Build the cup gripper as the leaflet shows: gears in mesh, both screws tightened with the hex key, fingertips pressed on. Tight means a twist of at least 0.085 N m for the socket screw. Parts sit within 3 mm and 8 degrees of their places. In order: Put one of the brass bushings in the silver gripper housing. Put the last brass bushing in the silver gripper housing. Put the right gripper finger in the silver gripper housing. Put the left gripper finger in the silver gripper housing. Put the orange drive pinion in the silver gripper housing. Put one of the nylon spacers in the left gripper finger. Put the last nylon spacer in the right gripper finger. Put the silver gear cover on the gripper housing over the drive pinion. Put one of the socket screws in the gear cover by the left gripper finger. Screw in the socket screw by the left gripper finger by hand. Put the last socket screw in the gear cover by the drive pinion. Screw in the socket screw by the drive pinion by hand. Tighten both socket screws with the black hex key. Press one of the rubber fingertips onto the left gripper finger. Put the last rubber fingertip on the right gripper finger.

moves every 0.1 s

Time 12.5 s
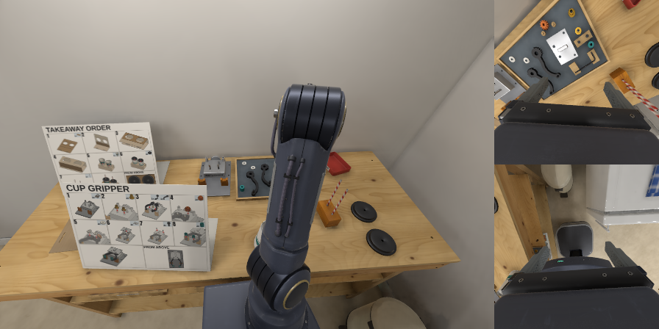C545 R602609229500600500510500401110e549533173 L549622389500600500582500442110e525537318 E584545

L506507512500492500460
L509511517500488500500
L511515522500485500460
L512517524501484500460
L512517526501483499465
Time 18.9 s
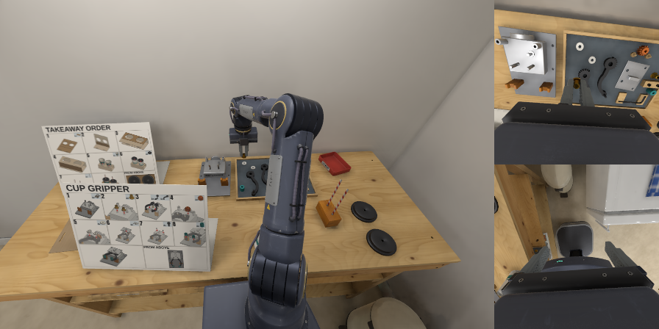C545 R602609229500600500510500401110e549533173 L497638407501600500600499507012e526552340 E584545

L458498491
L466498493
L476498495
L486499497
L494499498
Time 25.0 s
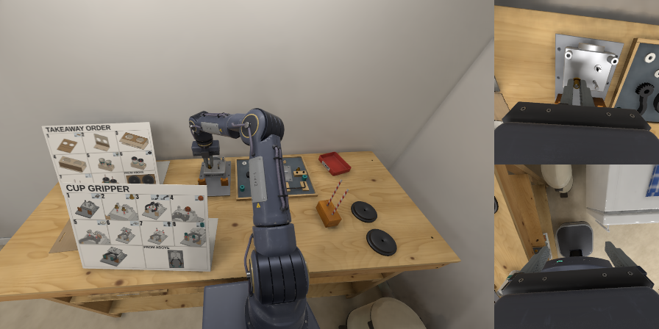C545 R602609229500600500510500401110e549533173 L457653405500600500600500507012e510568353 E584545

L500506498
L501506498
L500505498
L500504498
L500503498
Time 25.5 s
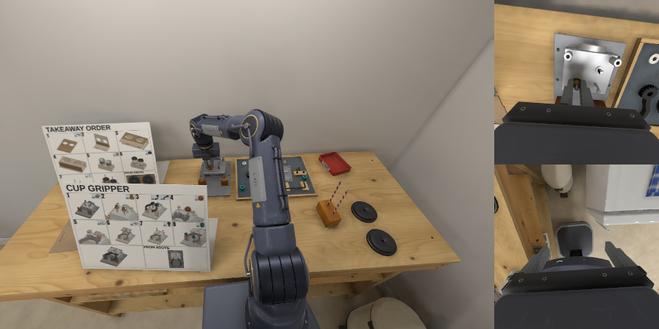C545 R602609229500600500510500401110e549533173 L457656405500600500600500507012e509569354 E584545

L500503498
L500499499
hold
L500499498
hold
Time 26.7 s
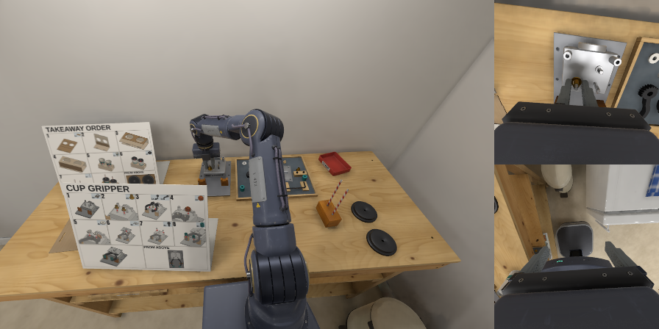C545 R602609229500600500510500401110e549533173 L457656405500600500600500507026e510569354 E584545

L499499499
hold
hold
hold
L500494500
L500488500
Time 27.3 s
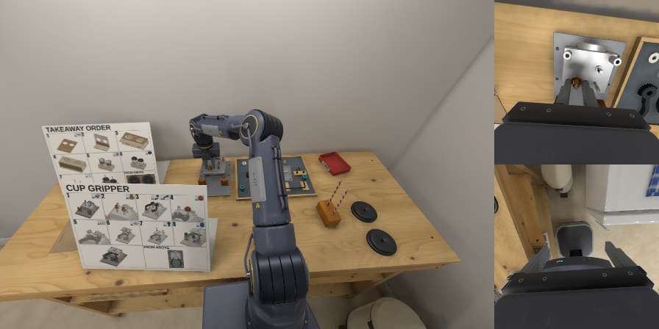C545 R602609229500600500510500401110e549533173 L457656405500600500600500507022e509569354 E584545

L500477500
L503470499
L510468499
L519473500
L530483500
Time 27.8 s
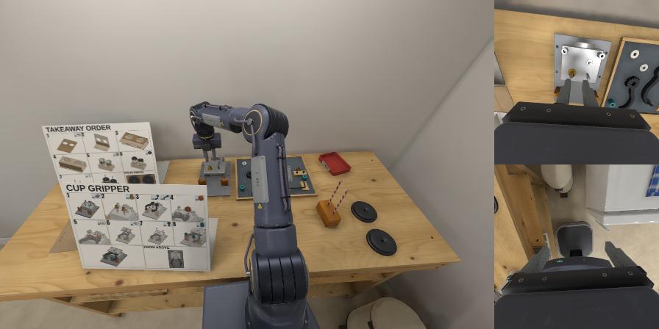C545 R602609229500600500510500401110e549533173 L461643406500600500600500507022e512563350 E584545

L539491501
L545496501
L547498502
L548499502
L548500501501500500500
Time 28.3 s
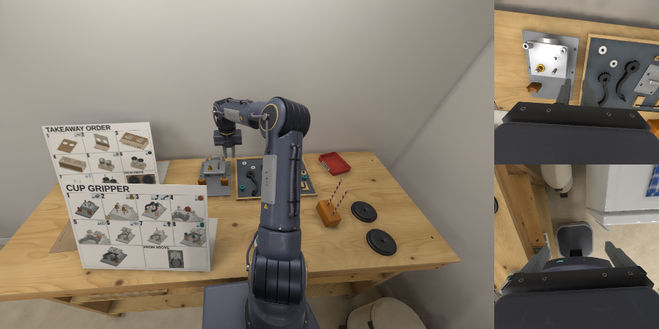C545 R602609229500600500510500401110e549533173 L483640407500600500600500507022e522555344 E584545

L548500500
L548500499500500500500
L548501501
L547503502
L548506502
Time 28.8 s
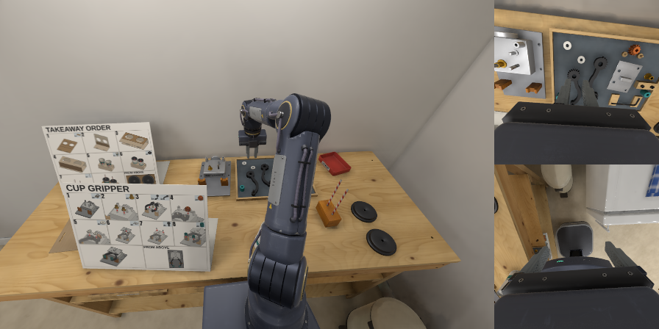C545 R602609229500600500510500401110e549533173 L508641408500600500600500507022e530552338 E584545

L549508502e520504499
L547508503
L546506503
L546505502
L545505502
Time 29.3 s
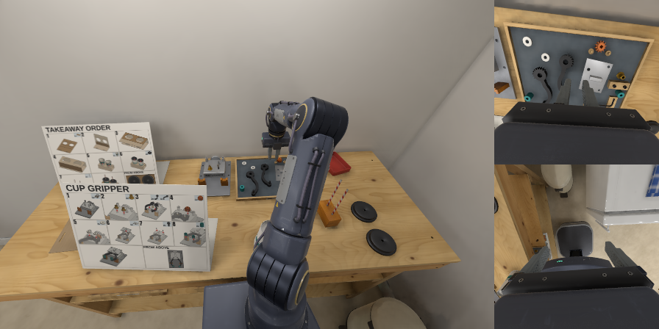C545 R602609229500600500510500401110e549533173 L530645409500600500600500507022e539554338 E584545

L546506501
L543506500
L543507499
L542509500
L535514500
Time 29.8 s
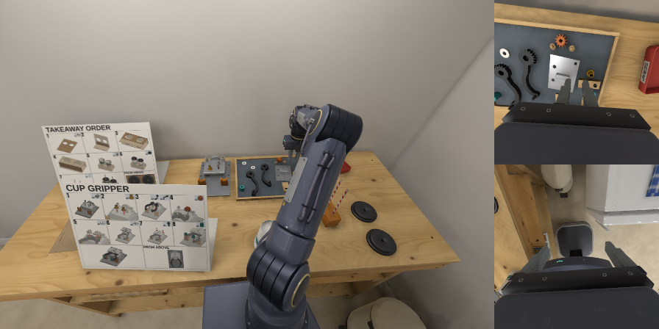C545 R602609229500600500510500401110e549533173 L555649410500600500600500507022e548558338 E584545

L523517500
L513515500
L506510500
L502505499
hold
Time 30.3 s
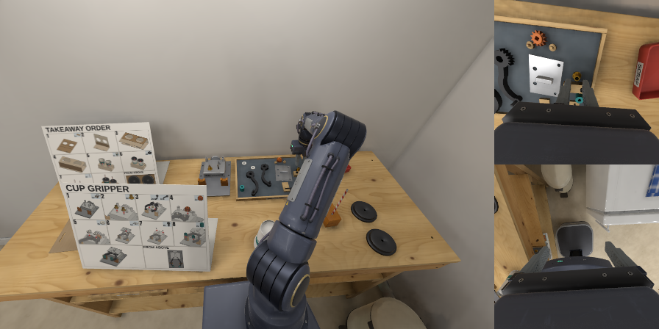C545 R602609229500600500510500401110e549533173 L563656410500600500600500507022e552563340 E584545

hold
hold
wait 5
L499502500
L499505500
L499508500
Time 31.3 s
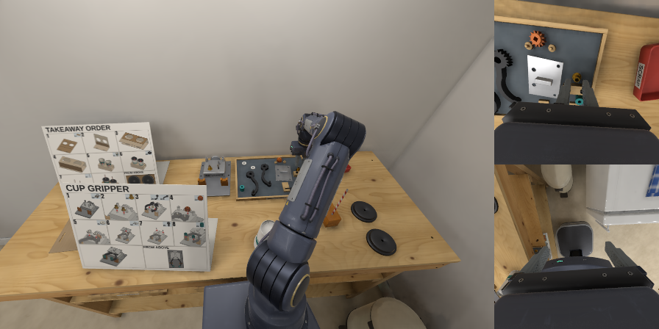C545 R602609229500600500510500401110e549533173 L563657411500600500600500507022e552564341 E584545

L500510500
L499511500
L499511500
L498509499
L499507499
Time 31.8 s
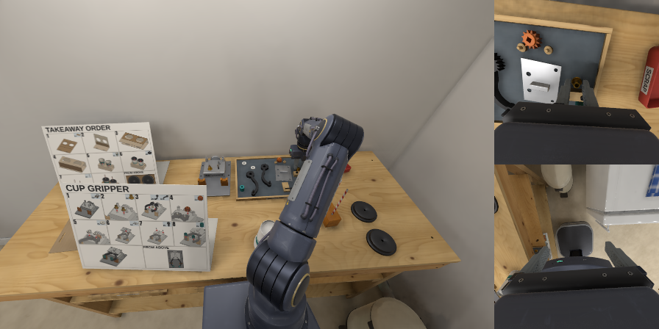C545 R602609229500600500510500401110e549533173 L563663411500600500600500507022e553566342 E584545

L499505499
L499503500
hold
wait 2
L500498499500500500478
hold
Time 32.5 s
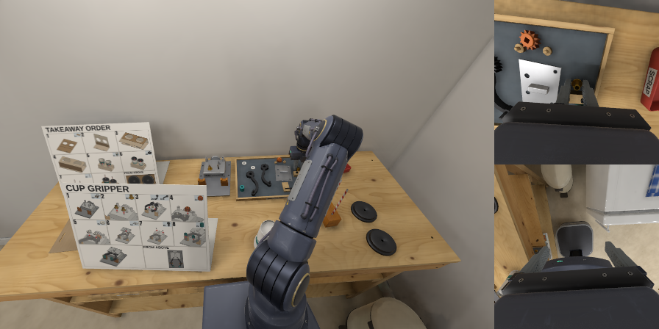C545 R602609229500600500510500401110e549533173 L562665411500600500600500507022e554567343 E584545

L499499499
hold
hold
hold
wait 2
L500494499
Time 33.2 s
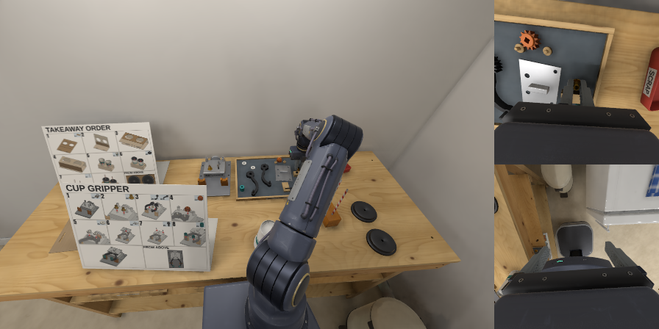C545 R602609229500600500510500401110e549533173 L562665411500600500600500507012e554567343 E584545

L500488499
L499478499
L497471499
L489468499
L479471498
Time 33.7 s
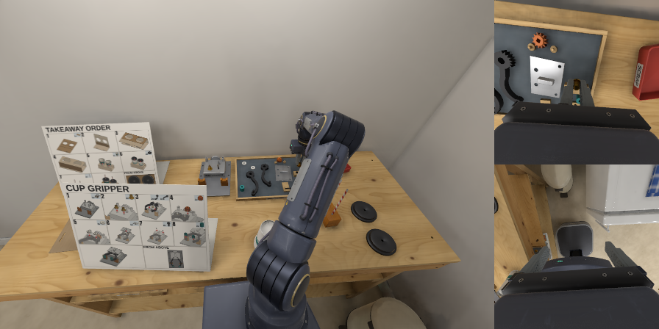C545 R602609229500600500510500401110e549533173 L561654411500600500600500507012e551562340 E584545

L466477496
L458484495
L454487496e483488496
L454488496
L454488497
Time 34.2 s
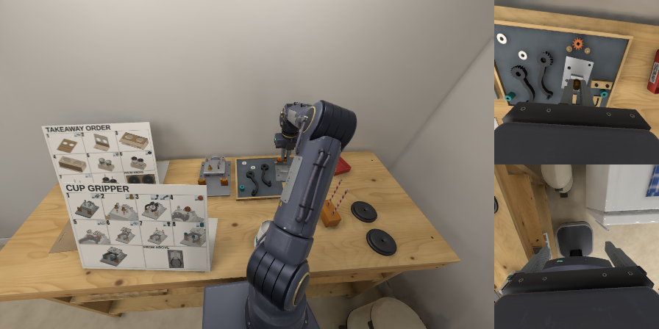C545 R602609229500600500510500401110e549533173 L542646410500600500600500507012e542555338 E584545

L452487497
L453487498
L455489498
L455492498
L454495498
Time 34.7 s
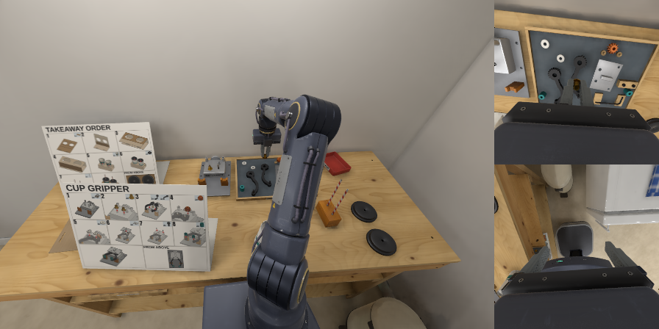C545 R602609229500600500510500401110e549533173 L518640409500600500600500507012e533552338 E584545

L453497497
L453498497
L454498495
L453498494
L453498496
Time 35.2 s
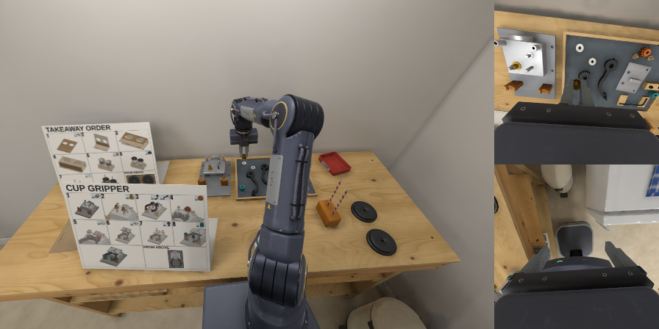C545 R602609229500600500510500401110e549533173 L494640407500600500600500507012e525553341 E584545

L454499498
L454501498
L456504497
L463510498
L470514498
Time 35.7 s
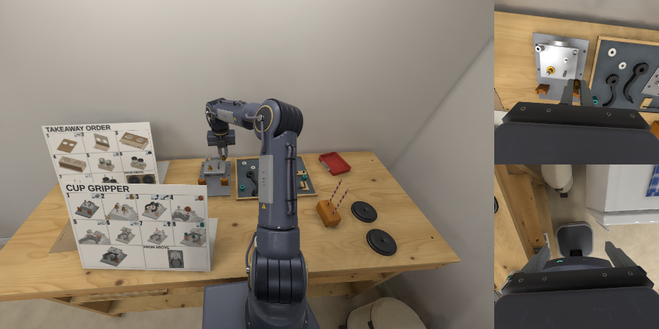C545 R602608229500600500510500401110e549533173 L473642407500600500600500507012e517559347 E584545

L479514498
L488510498
L495504498
hold
hold
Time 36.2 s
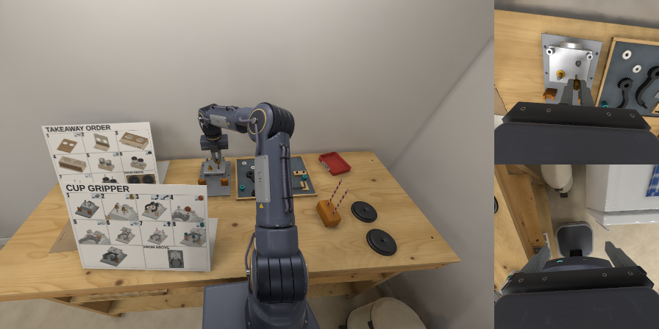C545 R602608229500600500510500401110e549533173 L466646406500600500600500507012e514562350 E584545

hold
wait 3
L500502499
L500504499
L500504499
L499502499
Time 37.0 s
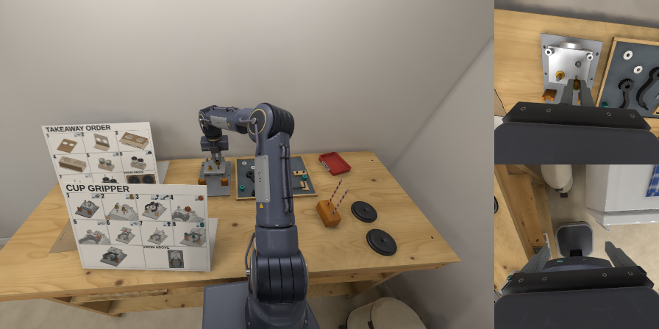C545 R602608229500600500510500401110e549533173 L467648406500600500600500507012e514562350 E584545

L499502499
L499503499
L500502500
hold
hold
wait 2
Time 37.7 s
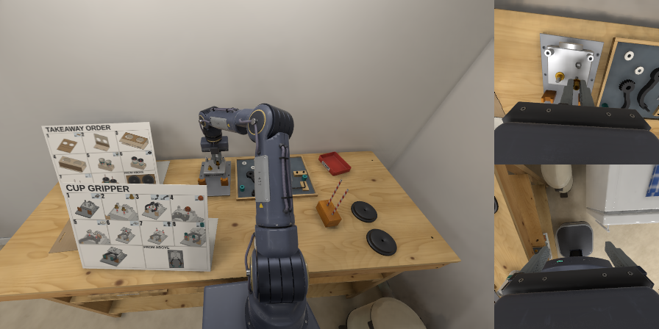C545 R602608229500600500510500401110e549533173 L466649407500600500600500507012e514563350 E584545

hold
L500500499
hold
L500501498
L500501499
L500502499
L499502500
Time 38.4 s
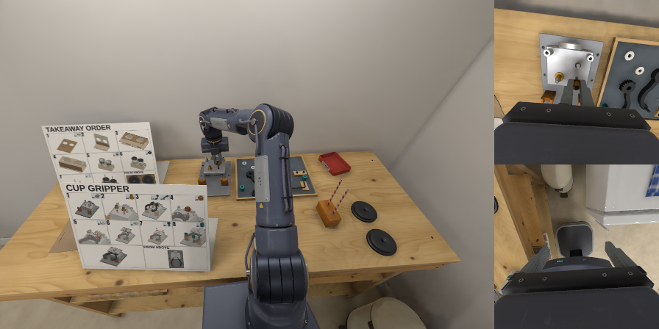C545 R602608229500600500510500401110e549533173 L467650407500600500600500507012e514563351 E584545

L499503499
L499504499
L500505499e502504504
L500505499
L500505499
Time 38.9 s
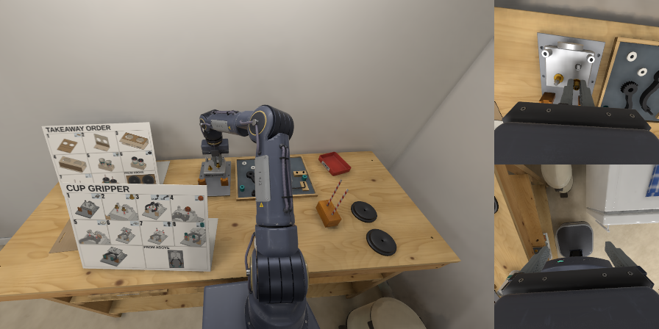C545 R602609229500600500510500401110e549533173 L467652407500600500600500507012e515565352 E584545

L500505499
L500504500
L499504500
L499504499
L499505499
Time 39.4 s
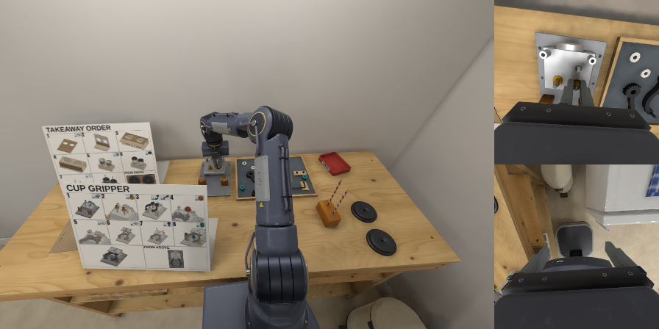C545 R602609229500600500510500401110e549533173 L466655407500600500600500507012e515566353 E584545

L500505499
L500505500
L500503500
L500499499
hold
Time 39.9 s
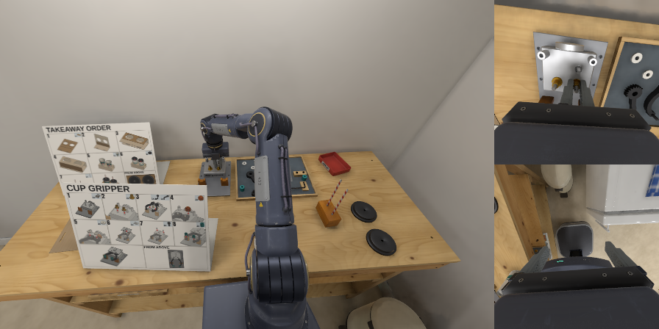C545 R602609229500600500510500401110e549533173 L467657407500600500600500507012e514567353 E584545

hold
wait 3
L499499499500500500515
L499499500500500500510
hold
hold
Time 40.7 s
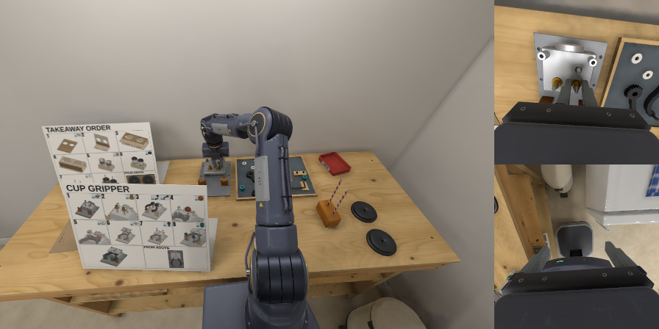C545 R602609229500600500510500401110e549533173 L466657407500600500600500507027e514567353 E584545

hold
hold
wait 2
L500495498
L500489498
L501480498
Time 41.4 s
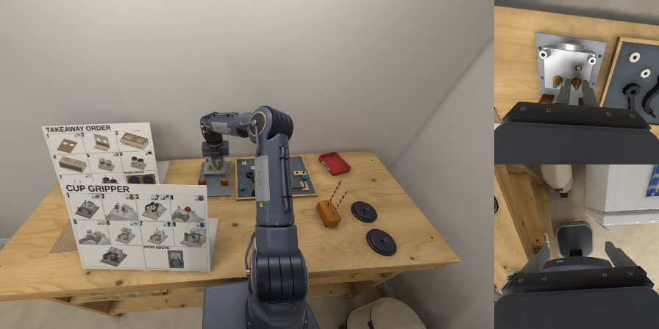C545 R602609229500600500510500401110e549533173 L467655407500600500600500507022e515566352 E584545

L502473498
L508472496501499499500
L516476492500497499500
L526488486500495500500
L533497482500494500500
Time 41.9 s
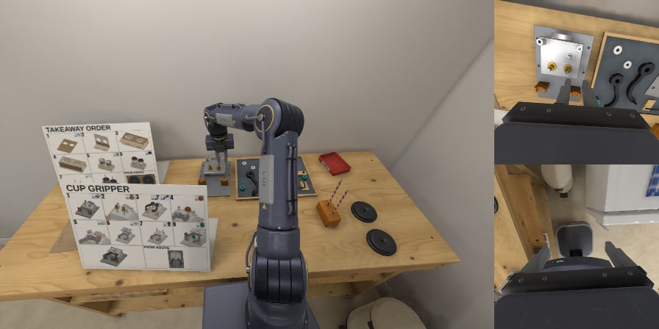C545 R602609229500600500510500401110e549533173 L475644403500600501599500512022e518557346 E584545

L537503479500493500500
L535504479500493500500
L532504481500493500500
L527503485500494500500
L521502489
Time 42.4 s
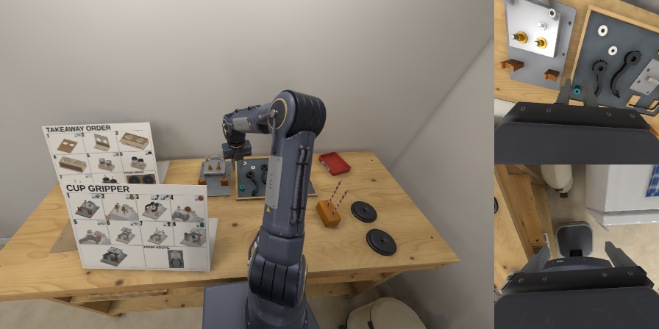C545 R602609229500600500510500401110e549533173 L491646394500600501597500523022e524548335 E584545

L513500493500498500500
L505499496
L501499498
hold
L500499499500500499500
hold
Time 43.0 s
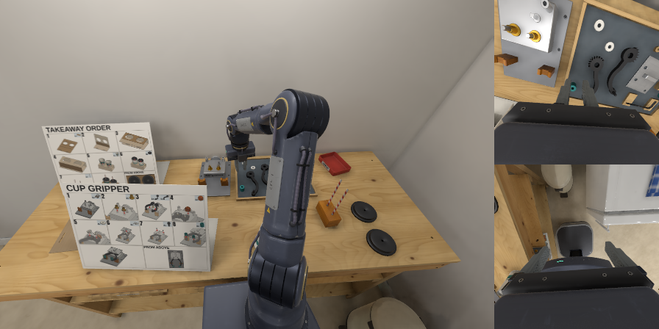C545 R602609229500600500510500401110e549533173 L493646393500600501597500525022e525547333 E584545

hold
hold
L501501499500499500500
L504503500500498500500
L509506500500497500500
L513508501500496500500
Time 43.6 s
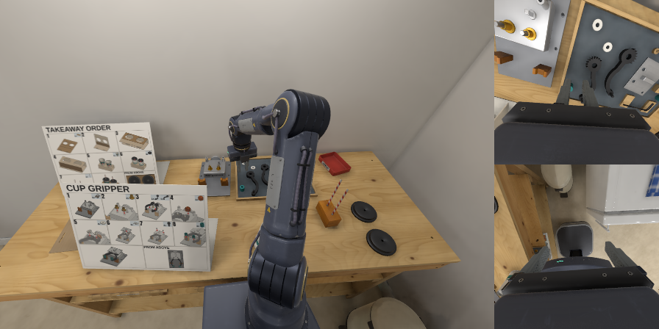C545 R602609229500600500510500401110e549533173 L495648393500600501596499527022e526547334 E584545

L517511501499495500500
L519513502499494500500
L520515502500493500500
L518515501500494500500
L514518500500496500500
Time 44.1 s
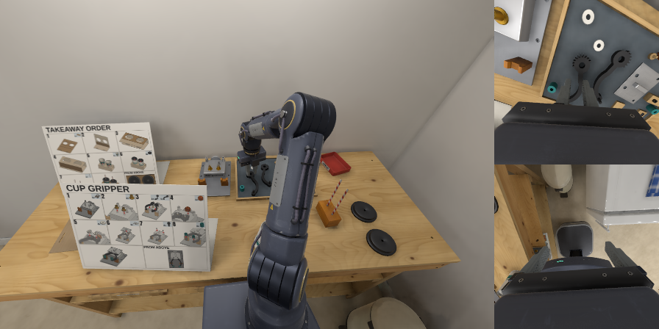C545 R602609229500600500510500401110e549533173 L506656395500600500593500537022e530550336 E584545

L509520499500498500500
L503521500
L500518500
L499513500
L499507499
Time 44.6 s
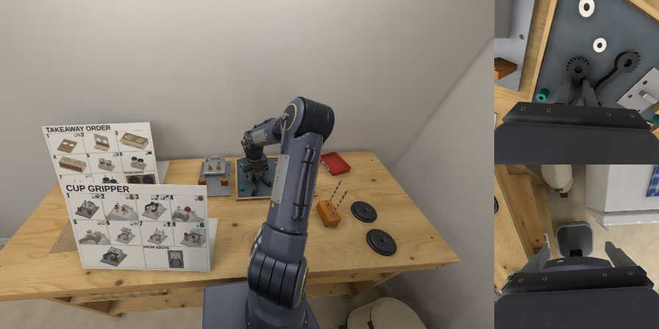C545 R602609229500600500510500401110e549533173 L507665395500600499592500538022e532555341 E584545

L499503499
hold
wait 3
L500499500500499500478
hold
hold
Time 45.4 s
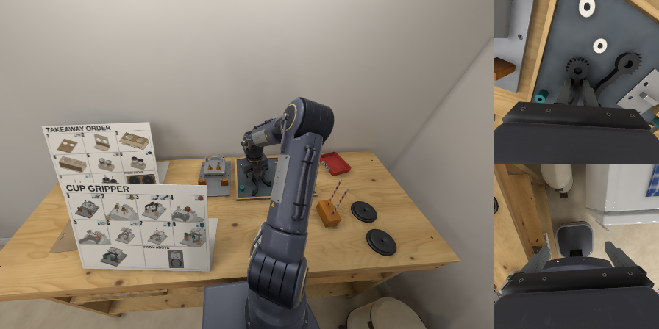C545 R602609229500600500510500401110e549533173 L507665395500600500592500539022e533555342 E584545

hold
hold
hold
hold
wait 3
L499494498
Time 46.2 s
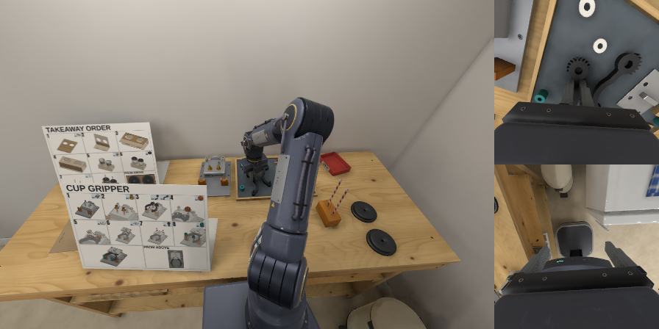C545 R602609229500600500510500401110e549533173 L507665395500600500592500539010e533555342 E584545

L499488498
L499477499
L497469500
L494463500
L488464501
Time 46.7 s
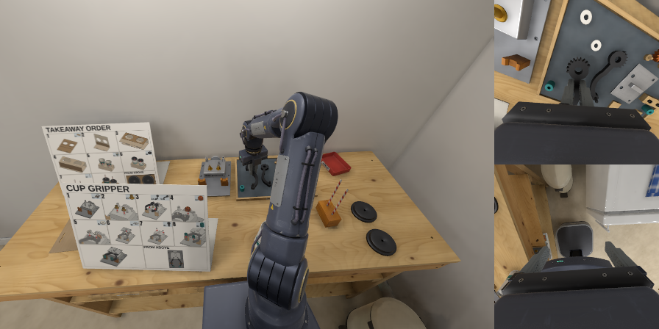C545 R602609229500600500510500401110e549533173 L506652395500600500592500539010e531550336 E584545

L476474503
L463484505500499500500
L456491505500498500500
L455492504501498500500
L456493504501498500500
